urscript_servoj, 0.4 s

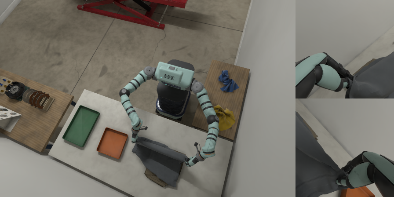R joints 111 50 -76 78 -141 78 -143, 735 -117 147, 17 0 -99, 99 0 17, 0, tips 13 32 105, 18 43 105, 3 41 105. L joints 93 62 -30 54 115 -83 21, 739 313 237, 14 -40 -91, -93 25 -26, 0, tips 10 -34 104, 19 -41 105, 4 -39 104. Torso joints 113. Base. Camera 801 176 1580, -30 -22 -93, -37 92 -10
servoj([1.9383, 0.8782, -1.3185, 1.3532, -2.4635, 1.3649, -2.4953]) # right
rq_move(255) # right
set_thumb([0.013, 0.032, 0.105]) # right
set_index([0.018, 0.043, 0.105]) # right
set_middle([0.003, 0.041, 0.105]) # right
servoj([1.6191, 1.0843, -0.5204, 0.9340, 2.0114, -1.4442, 0.3635]) # left
rq_move(255) # left
set_thumb([0.010, -0.034, 0.104]) # left
set_index([0.019, -0.041, 0.105]) # left
set_middle([0.004, -0.039, 0.104]) # left
set_torso([0.113])
set_base([0.000, 0.000, 0.0000])

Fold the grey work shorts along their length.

servoj([1.9368, 0.8632, -1.3173, 1.3191, -2.4583, 1.3494, -2.5075]) # right
set_thumb([0.018, 0.069, 0.084]) # right
set_index([0.016, 0.022, 0.093]) # right
set_middle([0.004, 0.030, 0.098]) # right
servoj([1.6425, 1.0605, -0.5237, 0.8805, 2.0009, -1.4452, 0.3362]) # left
set_thumb([0.018, -0.068, 0.085]) # left
set_index([0.014, -0.017, 0.091]) # left
set_middle([0.004, -0.029, 0.098]) # left
set_base([-0.007, 0.000, -0.0001])
